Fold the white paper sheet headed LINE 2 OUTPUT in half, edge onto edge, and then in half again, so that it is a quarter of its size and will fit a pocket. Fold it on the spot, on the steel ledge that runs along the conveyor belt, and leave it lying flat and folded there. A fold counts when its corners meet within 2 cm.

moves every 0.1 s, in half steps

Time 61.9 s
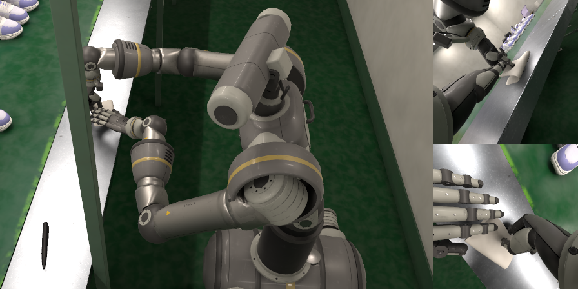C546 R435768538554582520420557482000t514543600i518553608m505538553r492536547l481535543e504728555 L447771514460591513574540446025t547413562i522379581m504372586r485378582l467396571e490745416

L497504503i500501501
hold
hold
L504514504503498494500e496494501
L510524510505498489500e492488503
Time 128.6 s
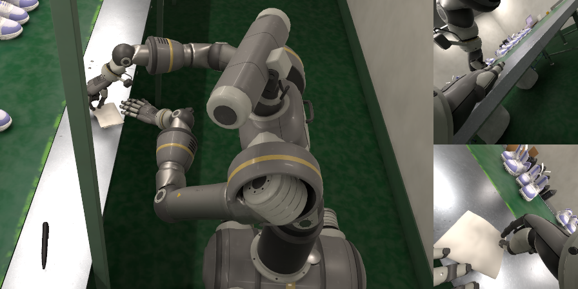C546 R432768542503600501406503466000t514539602i518557606m505536558r492534551l482533547e528729568 L469777536468591528578542454025t547413562i523380581m503371586r485378582l467397571e498747433

R500474500
R499476501
R499484501
hold
hold
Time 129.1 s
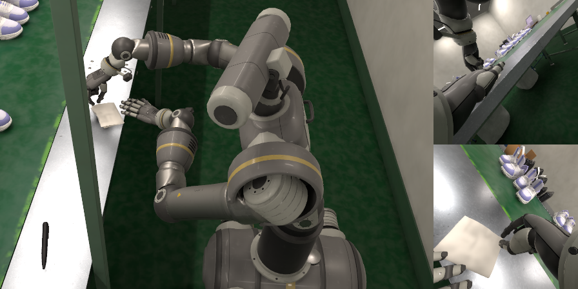C546 R432763542502600501406503466000t514539602i518557606m505536558r492534551l482533547e528727569 L469777536468591528578542454025t547413562i523380581m503371586r485378582l467397571e498747433

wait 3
R499502499
hold
R500502500
hold
hold
Rt498492502i500495500
Rt498481502
Rt498481502
Rt498486500
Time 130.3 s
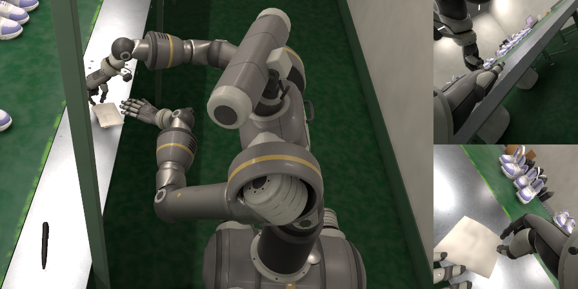C546 R432764542502600501406503466007t513525605i518552606m505536558r492534551l482533547e528727569 L469777536468591528578542454025t547413562i523380581m503371586r485378582l467397571e498747433

Rt499493500
hold
hold
hold
hold
R494506500499506504500 L505480477496500501500e484494482
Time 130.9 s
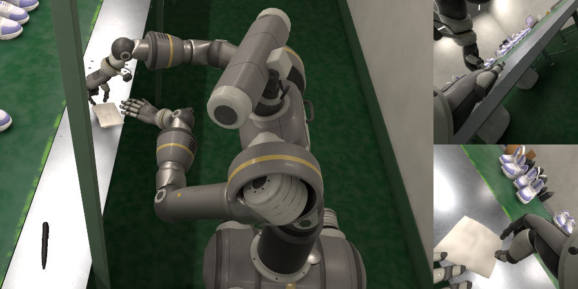C546 R432764542502600501406502467014t512518605i518552606m505536558r492534551l482533547e528727569 L470777535468591528578542454025t547413562i523380581m503371586r485378582l467397571e498747433

R490514499497512506500 L509462453492500500500
R493518496497510503500 L504458435489500500500
R497520500 L499464426489500500500
R500518500 L493472424490500502500e472492437
R500516500 L490478427490500502500e472488440
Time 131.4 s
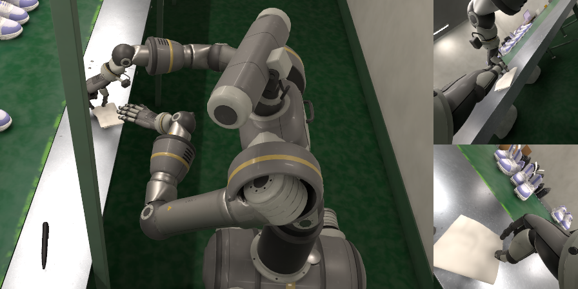C546 R431768542500600499404500472014t512518605i518552606m505536558r492534551l482533547e528730568 L469767516467592519577538450025t547413562i523380581m503371586r485378582l467397571e491746419

R500512500 L490488432490500502500
R500510500 L489496445492500503500
R500508500 L492498468
R500506500
hold
hold
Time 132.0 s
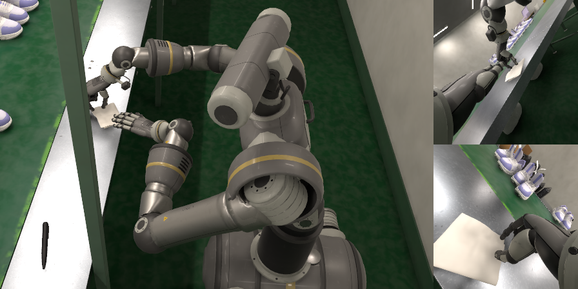C546 R430770542500600499404500472014t512517605i518552606m505536558r492534551l482533547e528731567 L468766506466593515577537448025t547413562i523380581m503371586r485378582l467397571e488745409

R501508501
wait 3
Rt501512500
R501510501
hold
hold
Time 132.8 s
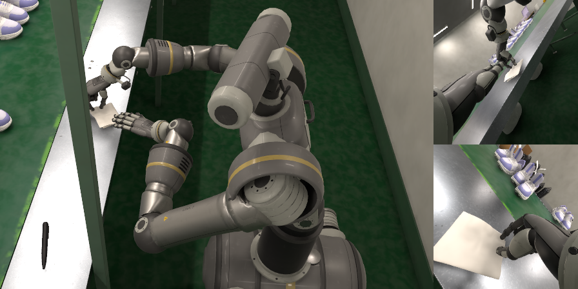C546 R431770542500600499404499472006t512526605i518553606m505536558r492534551l482533547e528731567 L468766506466593515577537448025t547413562i523380581m503371586r485378582l467397571e488745409

hold
hold
hold
hold
hold
Rt501507499
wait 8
Rt501499499
hold
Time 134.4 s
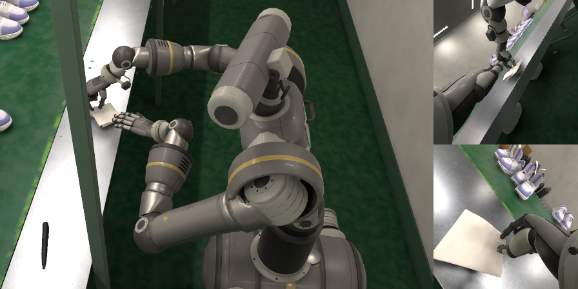C546 R431770542499600499404499472004t512528605i518554606m505536558r492534551l482533547e528731568 L468766506466593515577537448025t547413562i523380581m503371586r485378582l467397571e488745409

hold
Rt501500500
R503510500
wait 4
R500508506
R496506516
R491506530
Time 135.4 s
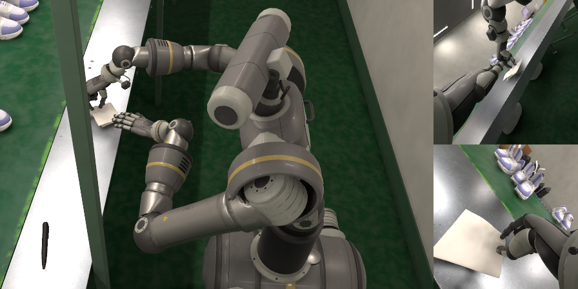C546 R430770543499600499404499472006t513527605i518553606m505536558r492534551l482533547e528731568 L468766506466593515577537448025t547413562i523380581m503371586r485378582l467397571e488745409

R485506541
R481506554
R477506561
R476506566
R477506564
